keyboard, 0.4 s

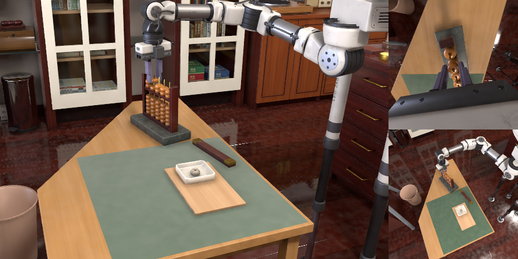R -123 448 1444, 2 100 0, 81 -1 58, 26. Base. Camera 631, 1 40 92, 100 -3 0

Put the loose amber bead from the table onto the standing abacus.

> a1 f10 s1 x26
